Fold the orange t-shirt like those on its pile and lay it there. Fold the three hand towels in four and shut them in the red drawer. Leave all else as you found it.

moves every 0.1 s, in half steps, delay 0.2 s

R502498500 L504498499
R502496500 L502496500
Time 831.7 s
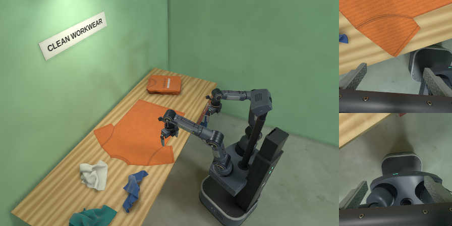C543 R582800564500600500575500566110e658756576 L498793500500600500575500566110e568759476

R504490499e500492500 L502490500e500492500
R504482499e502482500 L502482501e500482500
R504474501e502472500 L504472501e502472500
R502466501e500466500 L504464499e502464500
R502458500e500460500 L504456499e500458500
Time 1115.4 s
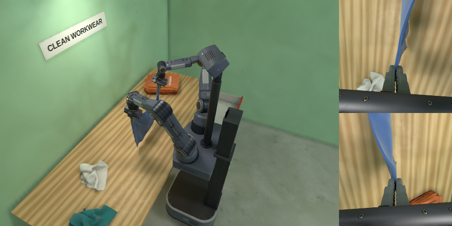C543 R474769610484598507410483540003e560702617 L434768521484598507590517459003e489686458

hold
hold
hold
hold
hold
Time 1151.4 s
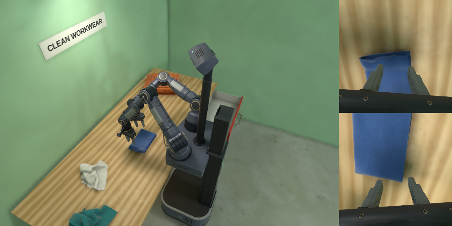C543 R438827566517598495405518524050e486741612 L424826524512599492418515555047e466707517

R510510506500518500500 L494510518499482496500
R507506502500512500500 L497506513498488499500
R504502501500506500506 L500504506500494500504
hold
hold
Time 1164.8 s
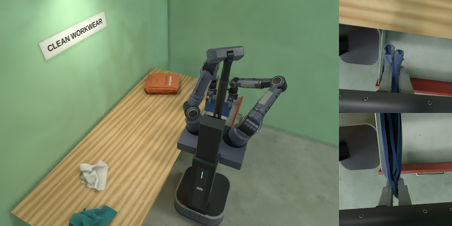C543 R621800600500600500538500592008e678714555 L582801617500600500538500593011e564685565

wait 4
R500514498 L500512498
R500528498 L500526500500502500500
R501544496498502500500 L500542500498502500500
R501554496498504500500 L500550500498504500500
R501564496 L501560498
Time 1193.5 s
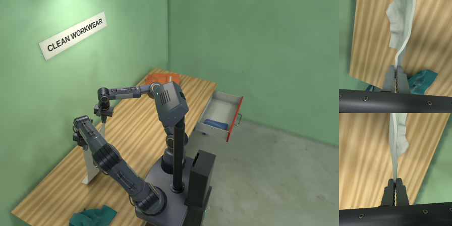C543 R391753507479598502402479507003e477706529 L376753452479598505595521476003e436685387

R523418511501528504500e513476480 L496420517501514504500
R519420512503524503500 L496420517501514504500
R518426512503520503500 L496424516501512504500
R513436511501518504500 L497436511500508502500
R508450508501514504500 L498450507500506502500
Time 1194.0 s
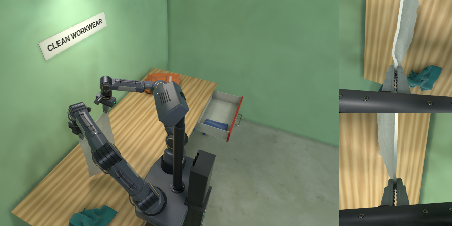C543 R397733510478597507408476531003e482699524 L374733456477597509590524464003e436686389

R505464505502508501500 L499464504500506502500
R505480503502504500500 L500480500
hold
L501498498
hold
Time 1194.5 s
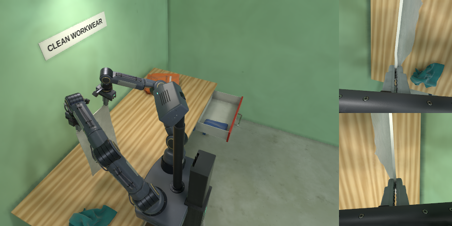C543 R399721512477597511412474540003e482697521 L374721458477597511588526459003e434686393

hold
hold
hold
hold
hold
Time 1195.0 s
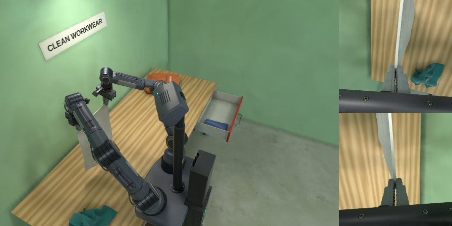C543 R399721513477597511412474540003e482697520 L374721458477597511588526459003e434686393

hold
hold
hold
hold
hold
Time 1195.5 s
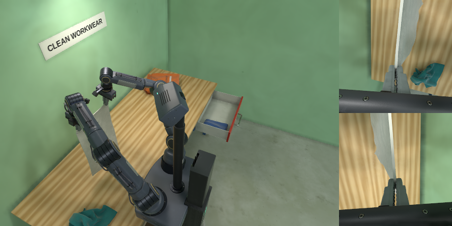C543 R399721513477597511412474540003e482697520 L374721458477597511588526459003e434686393

hold
hold
hold
hold
hold
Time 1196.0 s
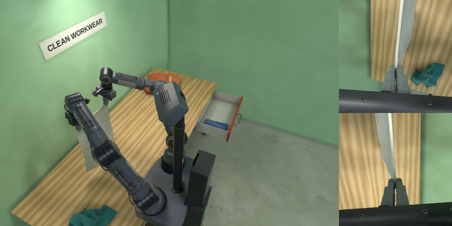C543 R399721513477597511412474540003e482697520 L374721458477597511588526459003e434686393

hold
hold
hold
hold
hold
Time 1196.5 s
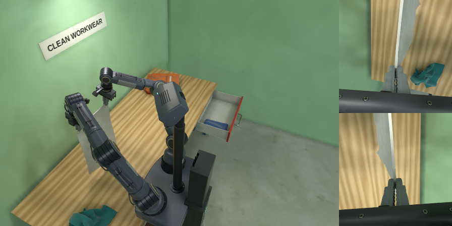C543 R399721513477597511412474540003e482697520 L374721458477597511588526459003e434686393

hold
hold
hold
hold
hold
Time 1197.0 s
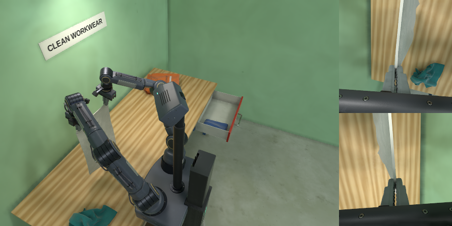C543 R399721513477597511412474540003e482697520 L374721458477597511588526459003e434686393

hold
hold
hold
hold
hold
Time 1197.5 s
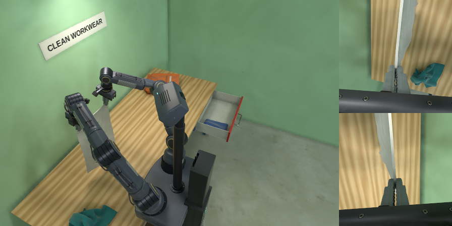C543 R399721513477597511412474540003e482697520 L374721458477597511588526459003e434686393

hold
hold
hold
hold
hold
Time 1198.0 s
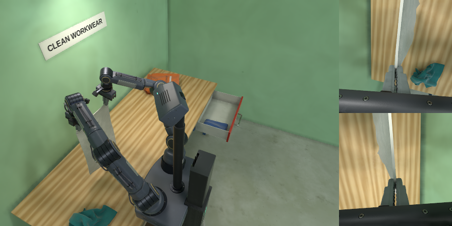C543 R399721513477597511412474540003e482697520 L374721458477597511588526459003e434686393

hold
hold
hold
hold
hold
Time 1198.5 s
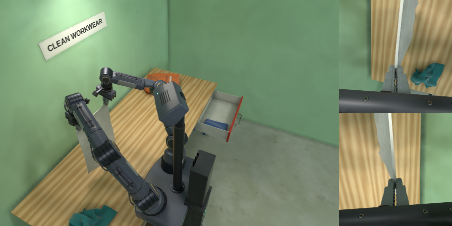C543 R399721513477597511412474540003e482697520 L374721458477597511588526459003e434686393

hold
hold
hold
R498512500500500502500 L496512499
R493526504 L492528500500500502500
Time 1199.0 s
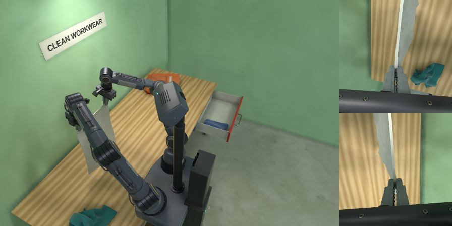C543 R399721513477597511412474540003e482697520 L374721458477597511588526459003e434686393

R491542506503500503500 L488542501501500504500
R493550504503500505500 L492550500501500506500
R500556500503500505500e521506519 L499556496502500508500
R510558498501500506500e528504520 L506558492502500508500
R521558493504500507500e539496515 L517556487504500507500
